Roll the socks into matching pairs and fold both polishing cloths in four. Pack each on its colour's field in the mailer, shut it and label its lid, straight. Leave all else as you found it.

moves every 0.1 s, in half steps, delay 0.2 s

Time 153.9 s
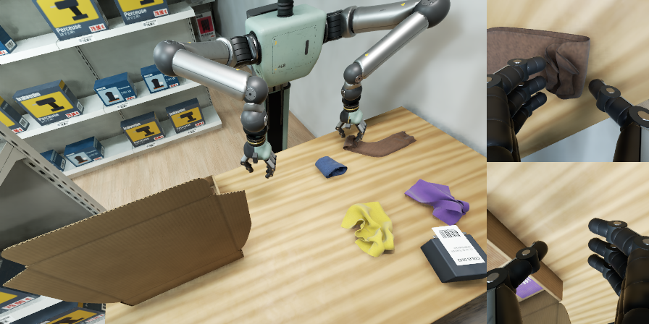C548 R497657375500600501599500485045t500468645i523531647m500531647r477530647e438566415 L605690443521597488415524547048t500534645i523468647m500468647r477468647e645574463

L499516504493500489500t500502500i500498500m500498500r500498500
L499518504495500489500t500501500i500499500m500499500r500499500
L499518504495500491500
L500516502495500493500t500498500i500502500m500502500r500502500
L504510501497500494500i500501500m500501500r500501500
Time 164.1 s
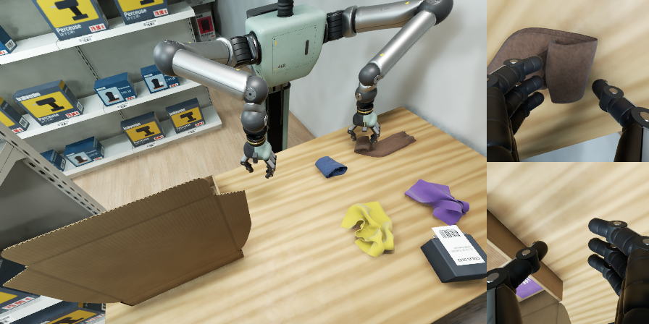C548 R497657375500600501599500485045t500468645i523531647m500531647r477530647e438566415 L616689437522597490412524540054t500537645i523465647m500465647r477465647e652576469

L497518504495502489500
L499516504495500489500
L500516502495500489500
L500514500495500491500
L500512502495500493500t500498500i500502500m500502500r500502500
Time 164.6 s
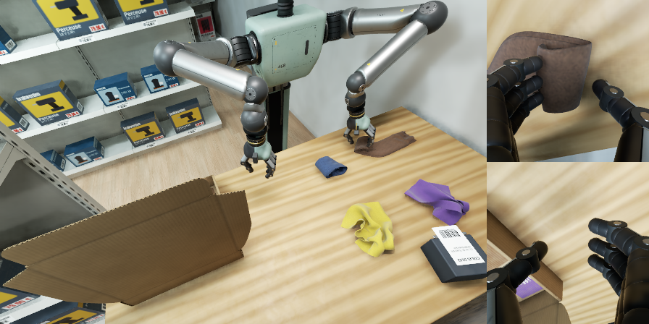C548 R497657375500600501599500485045t500468645i523531647m500531647r477530647e438566415 L616694437531594485416535541054t500537645i523465647m500465647r477465647e646579461

L502508502495500493500i500501500m500501500r500501500
L506508501497500492500t500495499i500503499m500503499r500503499
L510508497497500492500t500491499i500505499m500505499r500505499
L512510498495500489500m500505499
L510508499495500489500t500492499i500506500m500506500r500506500
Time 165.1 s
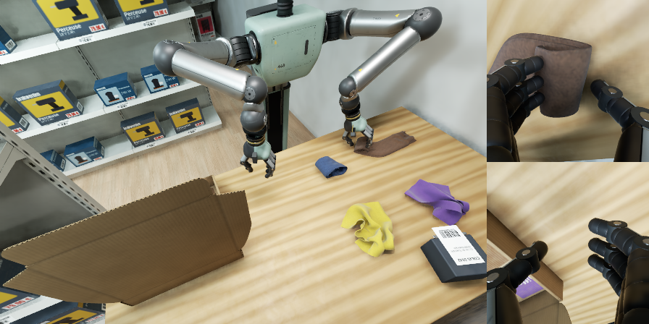C548 R496657375500600501599500485045t500468645i523531647m500531647r477530647e438566415 L615696436537591482418541540049t500533644i523467646m500466646r477467646e641581457

L508506501493500489500t500493499i500506500m500506500r500506500e469506478
L506506501494498487500t500494499i500506499m500506499r500506499e459502472
L506504501494500485500t500495499i500506499m500506499r500506499e450502469
L504502503494500485500t500496500i500505500m500506500r500505500e444502468
L504502503494500487500t500497500i500505500m500505500r500505500e447504473
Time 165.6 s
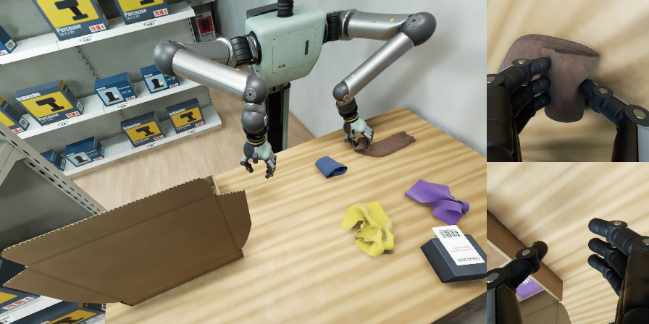C548 R497657375500600501599500485045t500468645i523531647m500531647r477530647e438566415 L618698436546586478423551537028t500520642i523475645m500475646r477475645e632582451

L504502501494500487500t500497500e447504475
L504500501494500487500t500496500i500504500m500504500r500504500
L502500502494500487500i500504500m500504500r500504500e448506479
L502500502493500489500t500496500e444502481
L502500500495500491500t500496500i500504500m500504500r500504500
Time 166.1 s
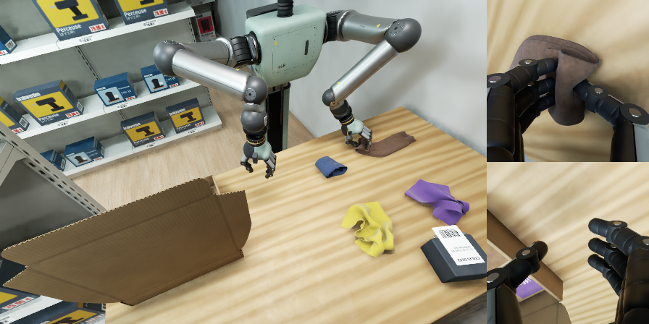C548 R497657375500600501599500485045t500468645i523531647m500531647r477530647e438566415 L619698435556578473430562534017t500516642i523481645m500481646r477481645e617583445

L502500502497500492500m500504499e459504489
Lt500496499i500504499m500504499r500504499
L500498502498500498500t500496499m500504499r500504499
Li500503499
hold
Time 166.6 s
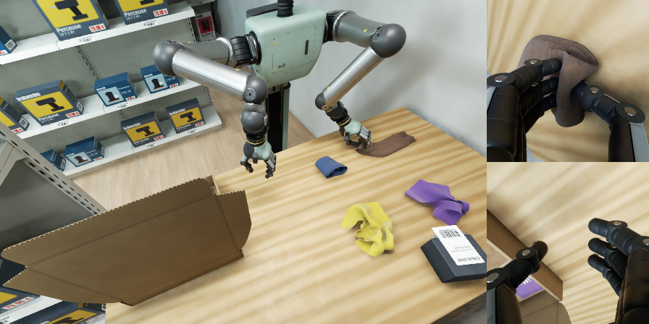C548 R497657375500600501599500485045t500468645i523531647m500531647r477530647e438566415 L619698435561573470434568532010t500512642i523485645m500484645r477485645e609584442

Li500502500m500504500r500502500
Lt500497499i500502500m500504499r500502500
L502500502500500502500
L504496503503498508500t500496499i500502500m500504499r500503499
L506490503506496515500
L508488503508496517500
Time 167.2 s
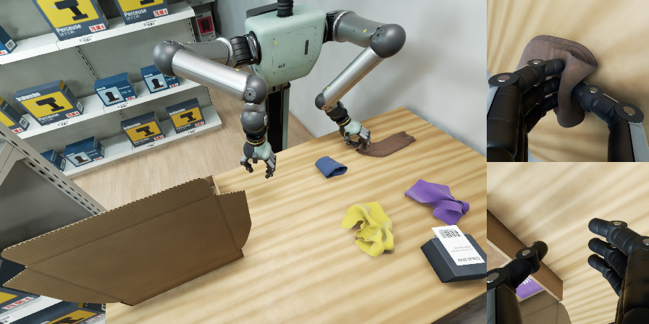C548 R496657375500600501599500485045t500468645i523531647m500531647r477530647e438566415 L619698435561574470434568532008t500511642i523488645m500486646r477487645e609584442

L508488501510496519500i500502500m500504499
L508488501509496523500t500495499
L508486501509496525500e590476552
L508486501511496526500m500505499r500503500e601494562
L510488501511496526500t500495498i500502499e602508568
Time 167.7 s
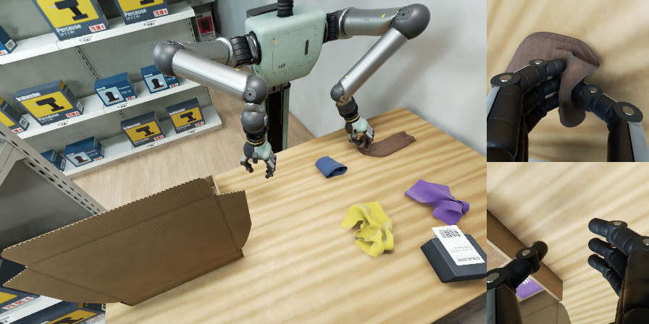C548 R497657375500600501599500485045t500468645i523531647m500531647r477530647e438566415 L620695435545587480420550534007t500511643i523489645m500486646r477488645e631573453

L514488502511494528500t500494498e595514573
L512488500509492527500i500503499m500506498r500503499e583520571
L512490498506488529500e575528572
L514490498508486529500r500503499e566534569
L517490496508488529500e556534566
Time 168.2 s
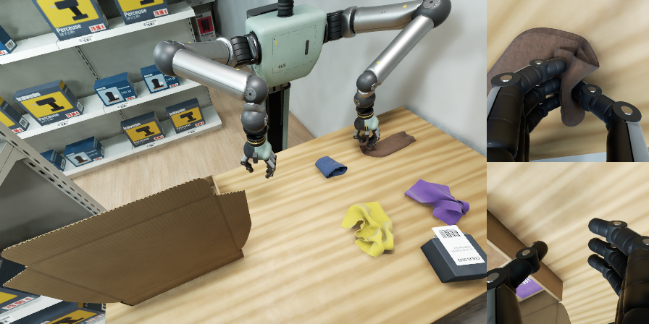C548 R497657375500600501599500485045t500468645i523531647m500531647r477530647e438566415 L622692434525596490409527533007t500511643i523490645m500486646r477489645e651575468

L517490496506488529500
L517492496506486529500t500493497
L517492496508486531500
L514494498508488531500
L516494498506488529500
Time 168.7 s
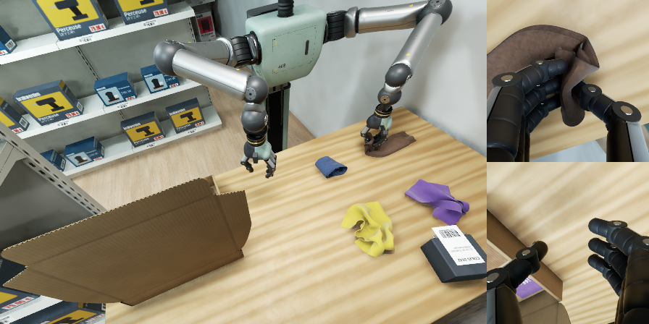C548 R497657375500600501599500485045t500468645i523531647m500531647r477530647e438566415 L627690433495600500402495520006t500511643i523490645m500487646r477490645e667583487

L516498498504488529500
L516502498502486531500
L516502500500486530500
L516502500500488528500
L516502500501488526500i500502500
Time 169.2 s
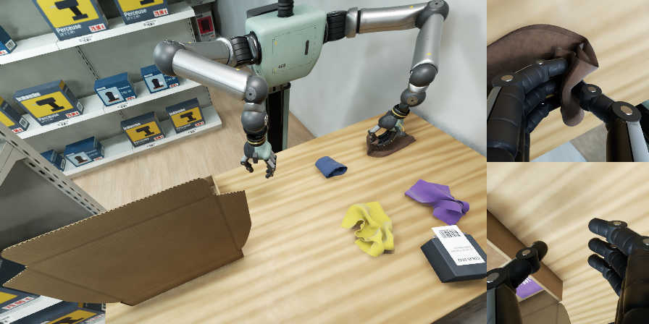C548 R497657375500600501599500485045t500468645i523531647m500531647r477530647e438566415 L630690432468595501406468508006t500511643i523491645m500487646r477490645e672588497

L516504500501488526500
L516506502501488524500
L516506504499488524500r500503499
L514506504499490524500
L514506504499490522500
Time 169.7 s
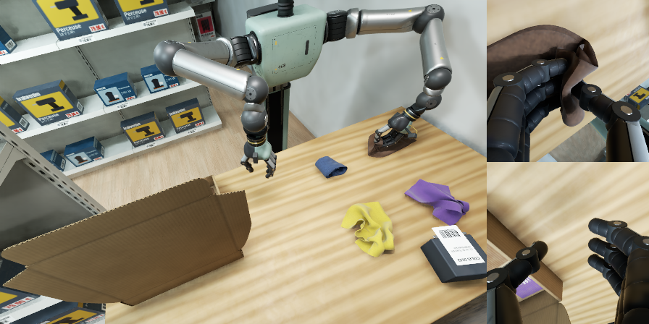C548 R497657375500600501599500485045t500468645i523531647m500531647r477530647e438566415 L634691432448585498415448499006t500511643i523491645m500487646r477490645e674592501

L512506502500490518500
L512506502500492516500m500506499
L512504502501496504500t500496499i500500499m500504499r500501500
L512502502501498492500t500502501i500497501m500501500r500497501
L510500503502500486500t500508501i500491501m500495500r500492501
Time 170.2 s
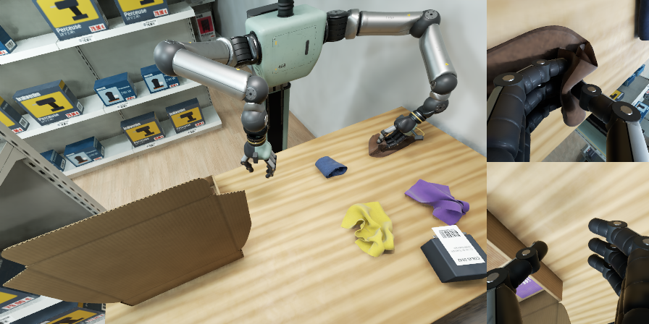C548 R497657375500600501599500485045t500468645i523531647m500531647r477530647e438566415 L638693432434575493425434492006t500511643i523491645m500487646r477491645e675598504

L510500503502500484500t500505501i500495501m500499500r500495501
L512500504502500482500t500508501i500494501m500496500r500494501
L514502504502498482500t500504500i500498500m500499500r500498500
L518502504503496480500t500505500i500495500m500495500r500495500
L519502507503496480500t500501500i500498500m500498500r500498500
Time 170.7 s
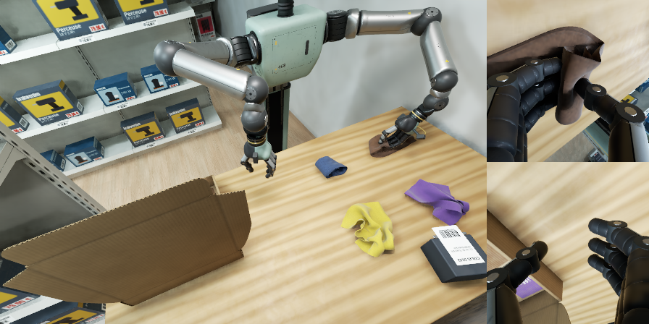C548 R497657375500600501599500485045t500468645i523531647m500531647r477530647e438566415 L642694432447584494416446490017t500519645i523484646m500483646r477484647e675595504

L517500506503496480500t500504500i500495500m500496500r500495500
L517498506503494480500t500502500i500498500m500498500r500498500
L515496508503492478500t500505500i500495500m500495500r500495500
L511496508503494478500t500502500i500498500m500498500r500499500
L509496507505494478500t500505500i500496500m500496500r500496500
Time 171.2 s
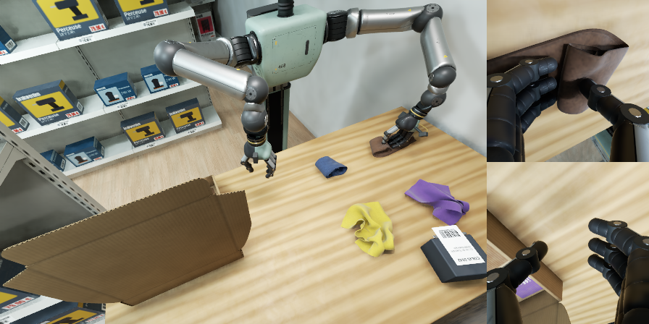C548 R497657375500600501599500485045t500468645i523531647m500531647r477530647e438566415 L647695433462592494409461485025t500522645i523480646m500480646r477479646e675593506

L505496505505492478500t500502500i500498500m500499500r500498500
L501494504505494480500t500505500i500495500m500495500r500495500e494482481
L499494504505496480500t500502500i500498500m500498500r500498500
L496490503505498478500t500504500i500496500m500495500r500496500
L492484501505500478500t500502500i500499500m500499500r500499500
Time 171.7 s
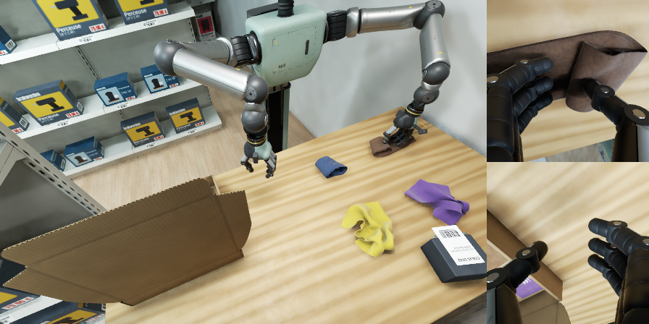C548 R497657375500600501599500485045t500468645i523531647m500531647r477530647e438566415 L650694435483598496404482478035t500527645i523474646m500474647r477474647e674589503

L490476499505500480500t500505500i500496500m500496500r500495500
L488472498504500482500t500502500i500499500m500499500r500498500
L486468498504500482500t500504500i500495500m500496500r500495500
L484468498504500484500t500501500i500498500m500498500r500499500
L484470496504500486500t500504500i500495500m500495500r500496500
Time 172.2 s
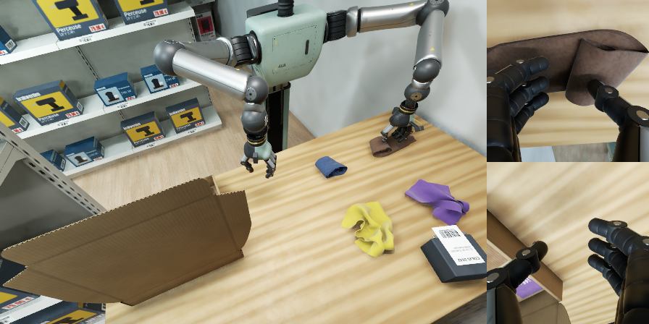C548 R497657375500600501599500485045t500468645i523531647m500531647r477530647e438566415 L648689434499600500403499477042t500531645i523471646m500471647r477471647e672585498

L486474498504500486500t500505500i500496500m500495500r500496500
L490484499i500496500m500496500
hold
L502498502
hold
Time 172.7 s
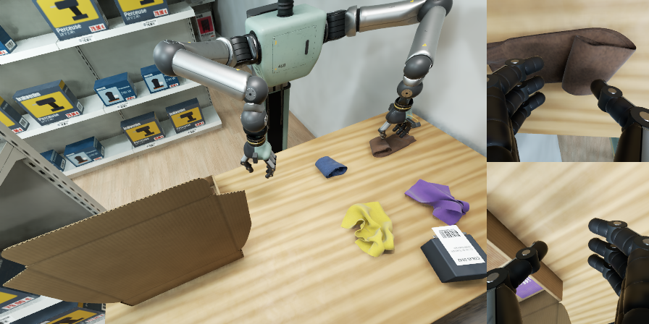C548 R497657375500600501599500485045t500468645i523531647m500531647r477530647e438566415 L645683433510600502403510477052t500536645i523466646m500466647r477466647e668580491

L498498502t500501500i500499500m500499500r500499500
L486502500500504498500
L474506497501508494500t500502500i500498500m500498500r500498500
L469508494501510492500
L465508493501512492500
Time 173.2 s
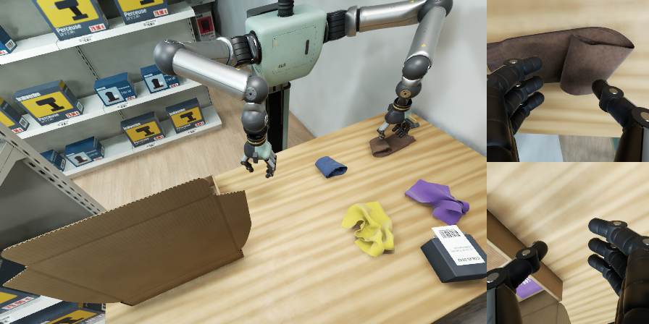C548 R497657375500600501599500485045t500468645i523531647m500531647r477530647e438566415 L643683433511599502403511479054t500537645i523465646m500465647r477465647e668580490

L464510495501512492500t500502500i500498500m500498500r500498500
L468514496499514492500
L472516496499514492500t500502500i500498500m500498500r500497500
L476516497501514492500r500498500
L482516498501514490500t500503500i500498500m500498500r500498500
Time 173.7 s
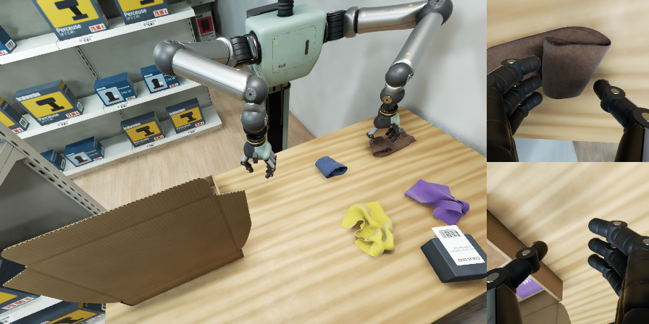C548 R497657375500600501599500485045t500468645i523531647m500531647r477530647e438566415 L634687431519598501402519492058t500539645i523463646m500463647r477463646e662581479

L490518499501514490500m500498500
L494518501502508488500
L497518504500502486500r500499500e470504464
L497518504498500484500
L498516502500500486500
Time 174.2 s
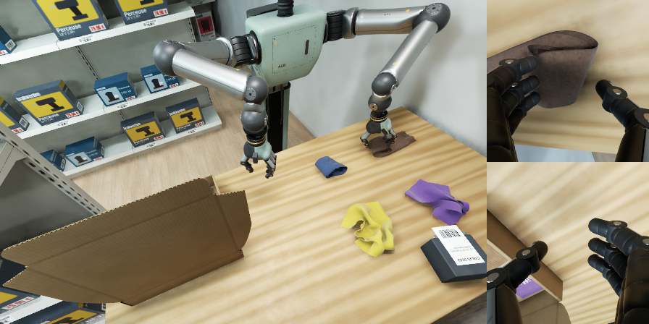C548 R497657375500600501599500485045t500468645i523531647m500531647r477530647e438566415 L631691430528596500404528501062t500541645i523461646m500461647r477461646e657583472

L496516501500500488500
L498516502500500488500t500498500i500502500m500502500r500502500e472506470
L504510501499500490500t500499500i500501500m500501500r500501500e473502474
L510506501499500492500t500496500i500503500m500503500r500503500e482502484
L514508502499500490500t500492500i500505500m500505500r500505500e478504481
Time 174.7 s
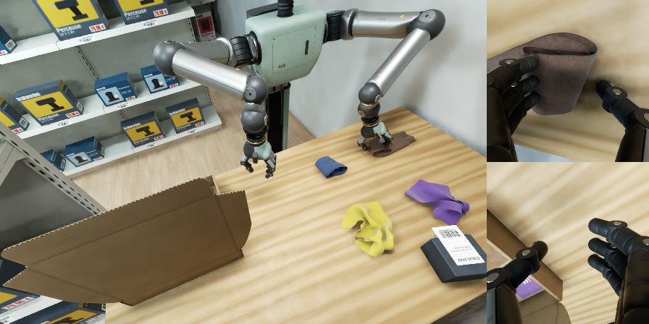C548 R496657375500600501599500485045t500468645i523531647m500531647r477530647e438566415 L630695430540591499409540501060t500540644i523462646m500461647r477461646e648584462

L516510504500500488500e471502476
L514510504500500484500t500491499i500506499m500506499r500506499e465500471
L512508504500500482500i500506500m500506500r500506500e456500466
L510506503501500480500t500493499i500507499m500507499r500507499e448498463
L508504503501500480500t500494500i500507500m500507500r500507500e440496462
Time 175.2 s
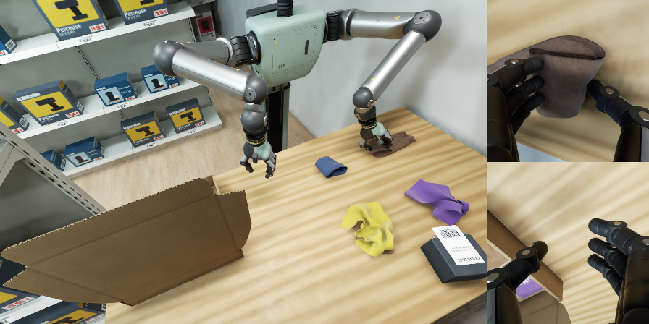C548 R497657375500600501599500485045t500468645i523531647m500531647r477530647e438566415 L633696430549587499413549501044t500529643i523467646m500467646r477467646e643583459

L508504503499500480500t500494500i500506499m500506499r500506499e442502464
L507504505499500480500t500495500i500505500m500506500r500506500e440506466
L505504505500500482500t500495500i500505500m500505500r500505500e443510470
L504502503500498482500t500496500i500505500m500505500r500505500e443514472
L504502503500498482500t500496500i500505500m500505500r500505500
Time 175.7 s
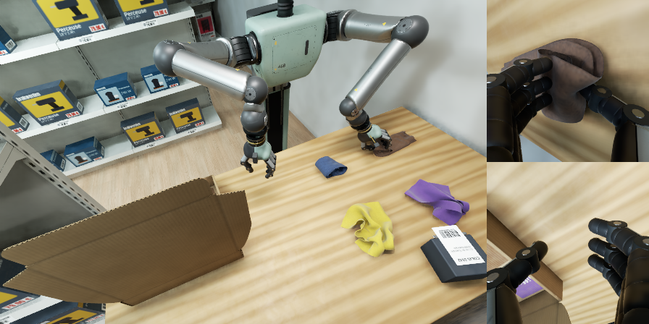C548 R497657375500600501599500485045t500468645i523531647m500531647r477530647e438566415 L635697430564577499423564501026t500520642i523476646m500476646r477476646e628582449

L502502502500500484500t500496499i500505499m500505499r500505499e450514479
L502500502500500486500t500496499i500504499m500505499r500504499
L502500502500500488500t500496499i500504499r500504499
Lt500497500i500503500m500504500
Lt500497500i500503500r500503500
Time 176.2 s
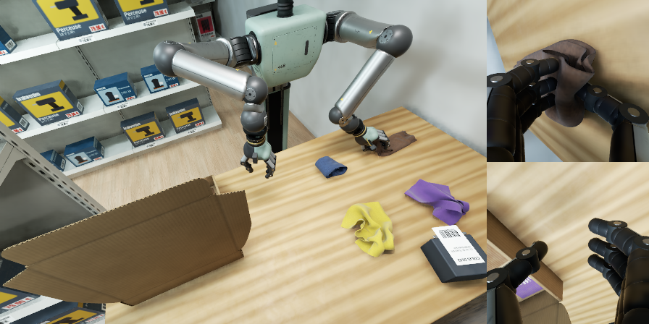C548 R497657375500600501599500485045t500468645i523531647m500531647r477530647e438566415 L635698430574567499433574501016t500515642i523482645m500482645r477482645e615586444

L502498502t500497500r500503500
Lt500496500i500503500m500504499r500503500
Lr500504500
Lt500496499i500503500m500505499
Lt500496499i500503500r500504499
Lt500495499m500505499r500504499
Li500503499m500505499
L500498502499500504500i500503499m500506499r500504499
L500494502498498512500t500495498r500504499
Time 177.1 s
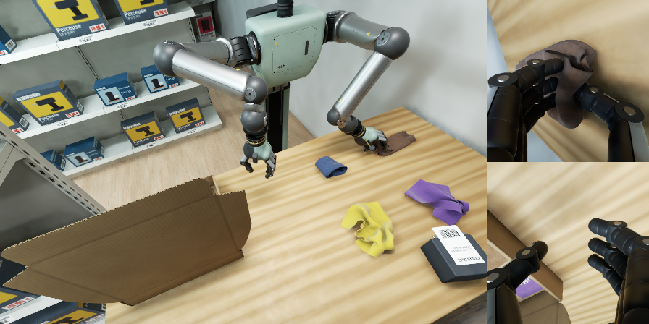C548 R497657375500600501599500485045t500468645i523531647m500531647r477530647e438566415 L635698430575566499434575501011t500512643i523487646m500484646r477485646e613587443

L499490504498496518500i500504499
L497488504499496522500t500494498m500506498r500504499
L498486502499496524500r500504499
L498486502499494526500m500506498
L498486502498494528500r500504499
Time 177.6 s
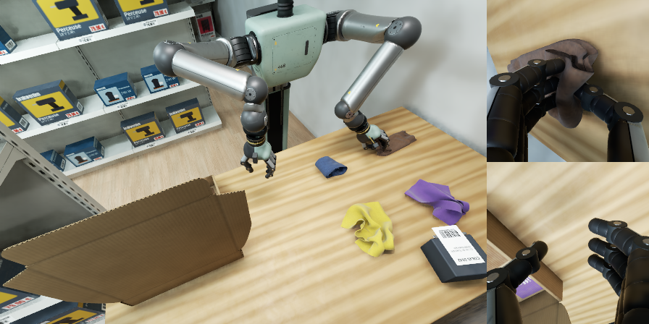C548 R497657375500600501599500485045t500468645i523531647m500531647r477530647e438566415 L635695430564577501423564498010t500512643i523488645m500485647r477487646e624579448

L500486502498494528500r500504499
L500486502498494530500m500506498e576490552
L502486502498494530500e583502559
L504486503498492530500r500504499e575504560
L504486503496490532500t500493497m500506498e570512564
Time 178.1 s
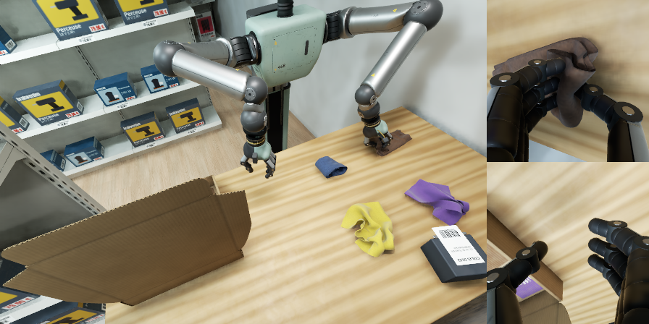C548 R496657375500600501599500485045t500468645i523531647m500531647r477530647e438566415 L633693430543590503410543493010t500513643i523488645m500485646r477487646e639574458

L504486501494486531500i500503499e570522568
L506486503494486529500e566530569
L506486501492486529500e556524568
L506486503492486529500e546518565
L506486503492486529500e538512561
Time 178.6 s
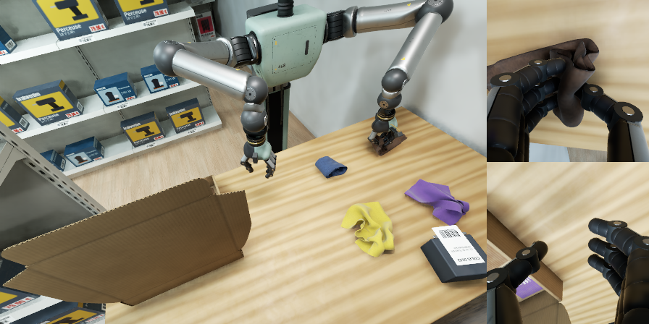C548 R497657375500600501599500485045t500468645i523531647m500531647r477530647e437566415 L634689430513599501403513480009t500513643i523489645m500485646r477488646e662579480

L506490503494484529500e533516557
L504494503494486529500e529520554
L503498504492488527500
L507500505490488527500
L511502508488490527500
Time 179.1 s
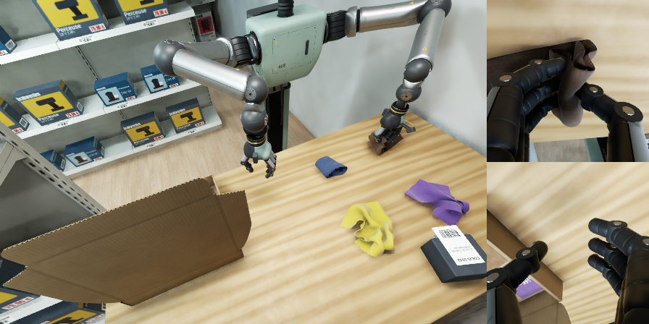C548 R497657375500600501599500485045t500468645i523531647m500531647r477530647e438566415 L635687430489599496406488469009t500513643i523489645m500486646r477488646e669582493

L513506510488490527500
L515510508489490525500
L517512508489492523500
L517512510491492521500
L517512510491492519500
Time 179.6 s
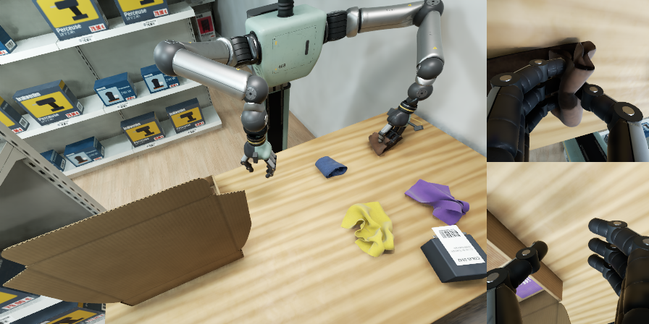C548 R497657375500600501599500485045t500468645i523531647m500531647r477530647e438566415 L638689431465592483416461462009t500513643i523489645m500486646r477488646e676590511

L517512508492494517500
L511508508494496511500
L503502504497498506500
hold
hold
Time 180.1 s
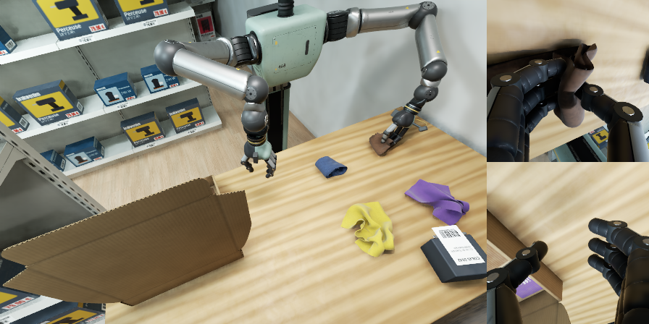C548 R497657375500600501599500485045t500468645i523531647m500531647r477530647e438566415 L642692433454586476424448461009t500513643i523489645m500486646r477489646e677594518

hold
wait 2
L498498500
L496498499
hold
hold
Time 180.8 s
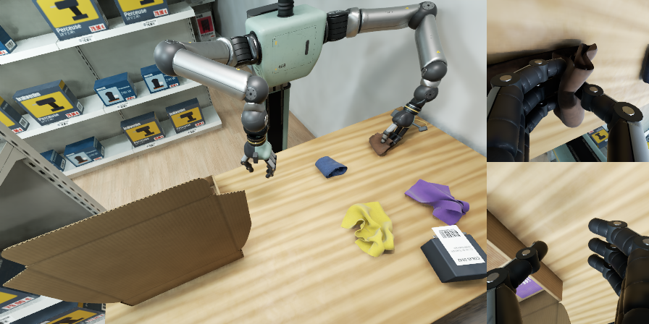C548 R497657375500600501599500485045t500468645i523531647m500531647r477530647e438566415 L641692433454586476424448461009t500513643i523489645m500486646r477489646e677594518

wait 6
L502498502500500498500
L505500505501502496500t500496499i500501500m500504499r500501500
L509502507503502496500t500504501i500495501m500498500r500495501
L511502508503502494500t500505501
L513502508503502494500t500508501i500491501m500495500r500492500
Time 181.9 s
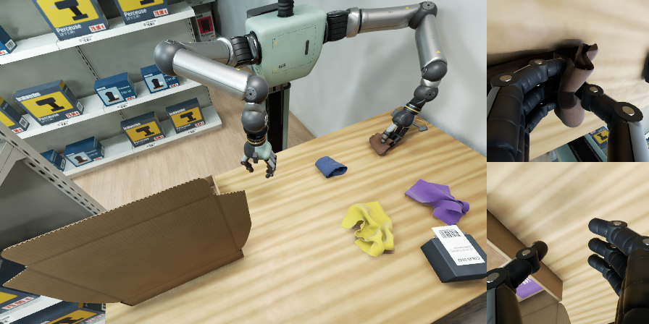C548 R497657375500600501599500485045t500468645i523531647m500531647r477530647e438566415 L643692433455587478423450461010t500514644i523488645m500485646r477488646e677594518

L517504510503504494500t500505501i500497501m500498500r500497500
L523504511503502490500t500507501i500495501m500496500r500496500
L527504512506502489500t500503500i500498500m500498500r500499500
L528502514508502487500t500505500i500495500m500495500r500495500
L526502516508500483500t500501500i500499500m500499500r500498500
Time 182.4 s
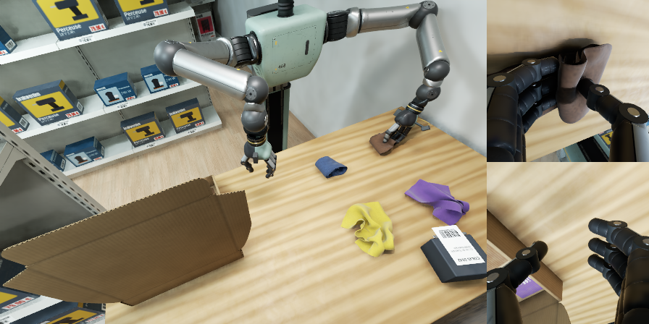C548 R497657375500600501599500485045t500468645i523531647m500531647r477530647e438566415 L647693435461590481419456461022t500521645i523481647m500481647r477481647e677593517

L521500513509500481500t500503500i500496500m500496500r500495500
L513496508509500481500t500501500i500498500m500499500r500498500
L505496505509500481500t500504500i500495500m500495500r500495500
L501496504509500481500t500507500i500493500m500493500r500493500
L500492502508500483500t500510500i500490500m500490500r500490500
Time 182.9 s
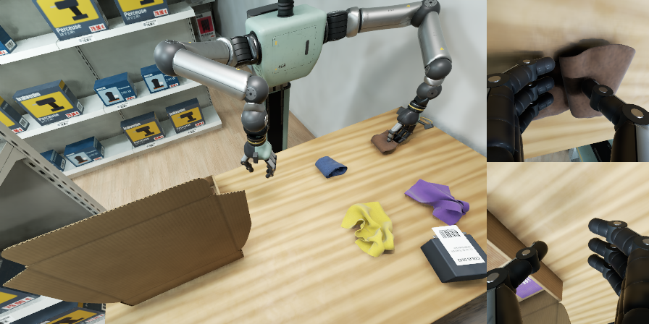C548 R497657375500600501599500485045t500468645i523531647m500531647r477530647e438566415 L654694438475596488413473459030t500525645i523477647m500477647r477477647e676591515

L496488499508500483500t500510500i500491500m500491500r500491500
L494482497508500483500t500507500
L492476499508500483500
L490472499508500483500
L490470499508500485500
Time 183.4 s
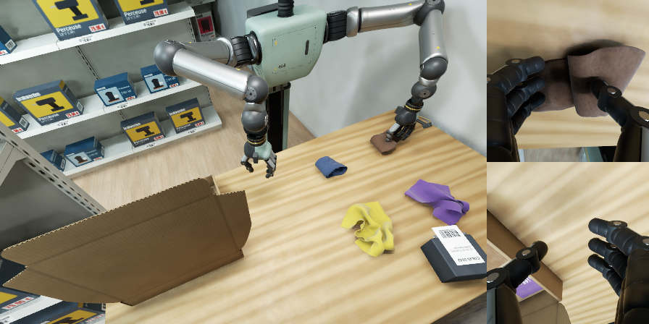C548 R497657375500600501599500485045t500468645i523531647m500531647r477530647e438566415 L654690438493600496410492457052t500536645i523466647m500466647r477466647e674586506

L488468496508500485500
L486466496506500487500
L486468496506500489500
L488472496506500489500
L492482499
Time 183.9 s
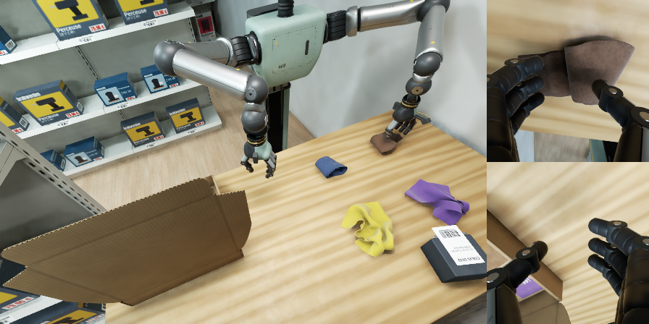C548 R497657375500600501599500485045t500468645i523531647m500531647r477530647e438566415 L651682437506600502410507457053t500536645i523466647m500466647r477465647e671581498

hold
hold
hold
hold
L484506498502500498500t500501500i500499500m500499500r500499500
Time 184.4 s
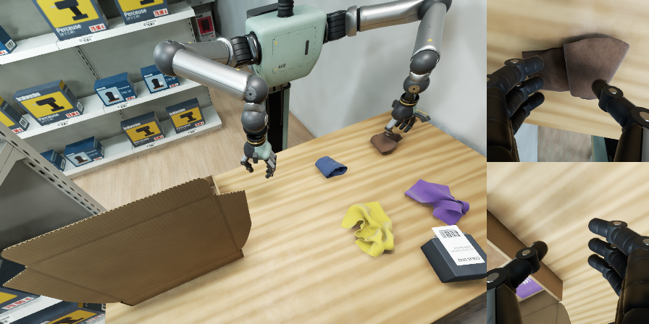C548 R497657375500600501599500485045t500468645i523531647m500531647r477530647e438566415 L650680437509600504410510458053t500536645i523466647m500466647r477465647e670579496

L471512494503500494500i500498500m500498500
L463518489503502492500t500502500i500497500r500498500
L461518489503502492500i500498500
L461520491503500492500t500503500i500497500m500497500r500497500e469498444
L463518491503500492500t500502500i500499500m500499500r500499500e465490443
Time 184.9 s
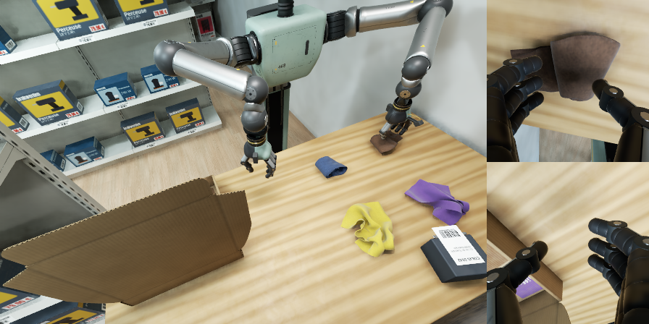C548 R497657375500600501599500485045t500468645i523531647m500531647r477530647e438566415 L643684435514599506410515458055t500537645i523464647m500464647r477464647e666580487

L469518494503502490500t500504500i500497500m500496500r500497500e467496447
L476520495503502490500t500502500i500499500m500499500r500499500e468506451
L486520498505500491500t500503500i500497500m500497500r500497500
L494518499506500489500
L498518502506500489500
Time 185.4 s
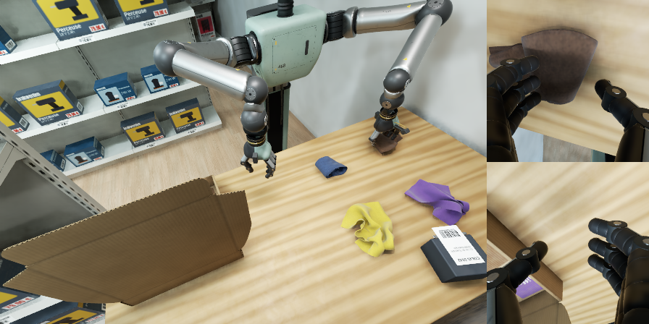C548 R497657375500600501599500485045t500468645i523531647m500531647r477530647e438566415 L636689433522597509412523460061t500540645i523462647m500462647r477462647e659579476

L498518502506500489500
L498516502506500489500
L498512502504500488500
L498512502504502488500
L500510500503500490500t500498500i500502500m500502500r500502500e468502470
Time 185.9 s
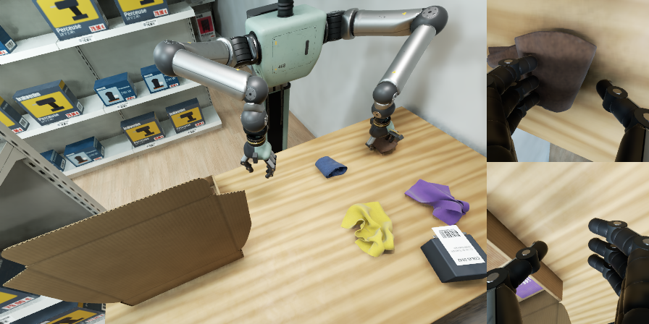C548 R497657375500600501599500485045t500468645i523531647m500531647r477530647e438566415 L635694432533593515415536461064t500542645i523460647m500460647r477460647e651583465

L504506503503500492500t500499500i500501500m500501500r500501500
L507506505503500492500t500496500i500503500m500503500r500503500
L509508507505500491500t500492499i500504500m500504500r500504500e478504481
L513510508506500489500m500504500r500504500e471502476
L513510508506500487500t500490499i500506499m500506499r500506499e467504474
